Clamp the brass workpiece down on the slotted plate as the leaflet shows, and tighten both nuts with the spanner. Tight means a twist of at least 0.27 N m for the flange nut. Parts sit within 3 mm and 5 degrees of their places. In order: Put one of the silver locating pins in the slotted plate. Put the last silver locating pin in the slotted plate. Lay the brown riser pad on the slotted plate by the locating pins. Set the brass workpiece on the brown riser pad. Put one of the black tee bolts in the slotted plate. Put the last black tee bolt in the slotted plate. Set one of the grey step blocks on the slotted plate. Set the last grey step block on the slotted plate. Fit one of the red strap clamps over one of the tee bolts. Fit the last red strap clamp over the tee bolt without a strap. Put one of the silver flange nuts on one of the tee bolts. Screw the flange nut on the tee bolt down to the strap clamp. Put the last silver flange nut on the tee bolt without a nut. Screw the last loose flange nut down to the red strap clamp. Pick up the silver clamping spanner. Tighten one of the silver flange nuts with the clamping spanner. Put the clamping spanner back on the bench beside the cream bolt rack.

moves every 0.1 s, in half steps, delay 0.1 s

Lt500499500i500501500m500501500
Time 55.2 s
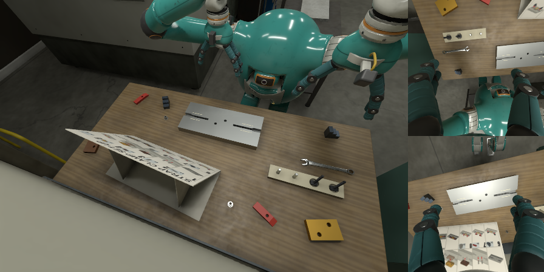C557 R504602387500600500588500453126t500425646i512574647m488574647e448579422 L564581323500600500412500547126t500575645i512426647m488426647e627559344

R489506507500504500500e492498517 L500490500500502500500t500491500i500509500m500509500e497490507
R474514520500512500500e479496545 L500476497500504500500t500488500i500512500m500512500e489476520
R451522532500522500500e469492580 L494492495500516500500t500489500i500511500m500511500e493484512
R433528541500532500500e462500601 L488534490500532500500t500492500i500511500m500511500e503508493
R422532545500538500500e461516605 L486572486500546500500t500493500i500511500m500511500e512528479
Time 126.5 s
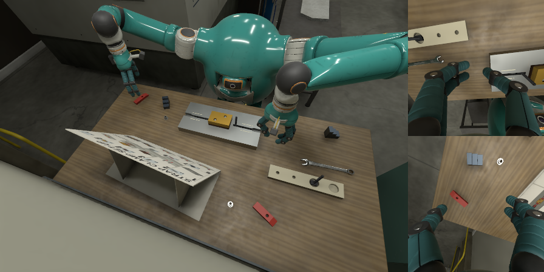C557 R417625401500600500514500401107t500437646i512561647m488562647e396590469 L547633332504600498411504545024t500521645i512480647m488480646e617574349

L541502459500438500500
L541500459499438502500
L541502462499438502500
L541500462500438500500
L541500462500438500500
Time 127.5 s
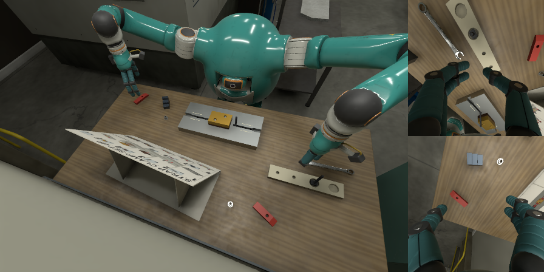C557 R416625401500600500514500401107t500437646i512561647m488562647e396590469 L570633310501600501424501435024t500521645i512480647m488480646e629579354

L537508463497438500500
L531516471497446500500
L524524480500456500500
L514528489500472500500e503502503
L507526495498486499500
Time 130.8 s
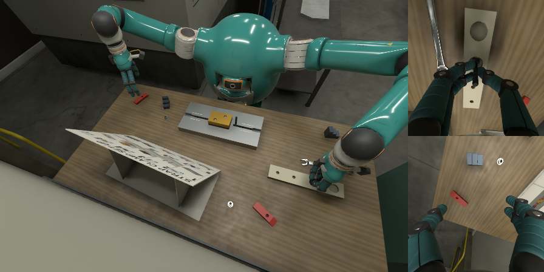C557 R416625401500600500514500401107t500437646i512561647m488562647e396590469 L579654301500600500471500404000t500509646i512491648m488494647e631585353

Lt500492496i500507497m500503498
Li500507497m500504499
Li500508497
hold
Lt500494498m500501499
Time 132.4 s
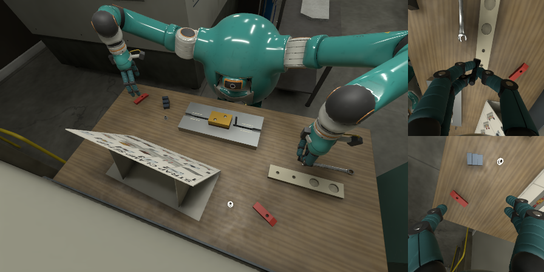C557 R417625401500600500514500401107t500437646i512561647m488562647e396590468 L560628314504600506470507405000t500507645i512491647m488497645e620574351

L399500570507500498500
L399502570507500498500
L395500569507502498500e418490474
L392498567507502498500
L395500566507500498500
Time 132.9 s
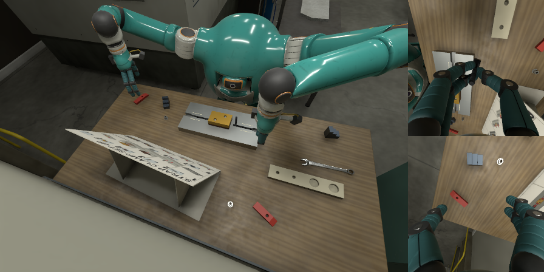C557 R417625401500600500514500401107t500437646i512561647m488562647e396590469 L532628333507599512469513406000t500507645i512491647m488497645e601567346

L400504566507500498500
L399504567507502498500
L396504568507502498500e394490510
L392502570507500498500e390492519
L389502570507500498500t500495498i500509496e387502525
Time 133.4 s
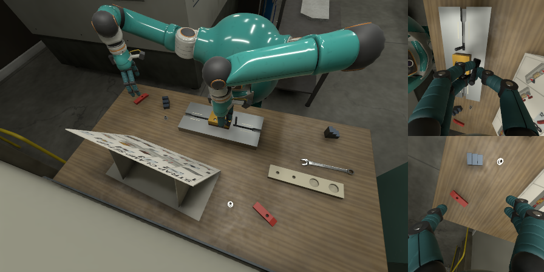C557 R417625401500600500514500401107t500437646i512561647m488562647e396590469 L504628351510598518468520407000t500507645i512491647m488497645e573565345

L395502569507502498500e391508530
L399498567506502499500
L399500567506500499500
L403510566505500497500
L422534555505502497500
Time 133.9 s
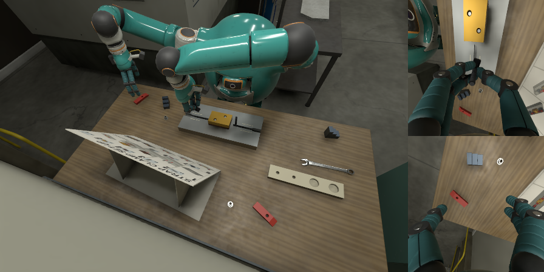C557 R417625401500600500514500401107t500437646i512561647m488562647e396590468 L476628370513596523468526409000t500507645i512491647m488497645e543567354

L447556540506502499500
L472562521504500501500
L488554508
L497544500
L500532500500500500500
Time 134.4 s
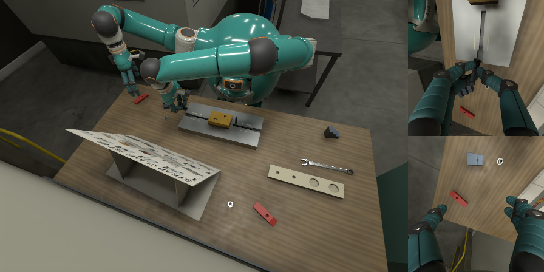C557 R417625401500600500514500401107t500437646i512561647m488562647e396590468 L463641379515595527468531410000t500507645i512491647m488497645e528577358

L500518500
hold
L501500498
hold
hold
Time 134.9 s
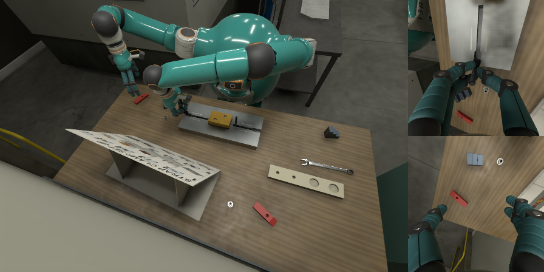C557 R416625401500600500514500401107t500437646i512561647m488562647e396590469 L463646379515595527468531410000t500507645i512491647m488497645e528579357

hold
L500500500501494498500
L503504500504486498500
L504508498505480497500
L504510498507478495500
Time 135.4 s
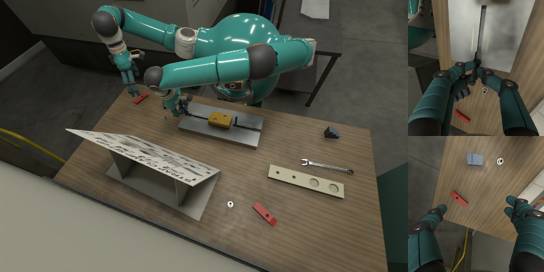C557 R416625401500600500514500401107t500437646i512561647m488562647e396590469 L464646379514594530475532409000t500507645i512491647m488497645e529579357

L503508500507478495500
L501506498505478497500
L501506498504482498500
L500508500
L502508501
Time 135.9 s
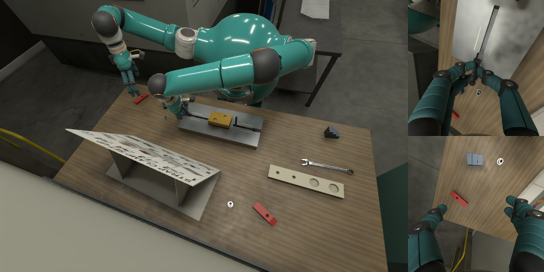C557 R417625401500600500514500401107t500437646i512561647m488562647e396590469 L464648379511592537493537408000t500507645i512491647m488497645e531580354

L502508501
L500508497
L497504495
L495502496493500502500
L499500502483500505500
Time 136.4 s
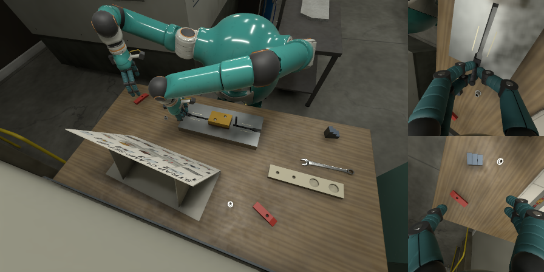C557 R416625401500600500514500401107t500437646i512561647m488562647e396590469 L464650379511593536493537407000t500507645i512491647m488497645e531581353

L502498507475500508500e508454522
L504496508474500510500
L504498508474500510500
L504500508474500510500
L502502510480500509500
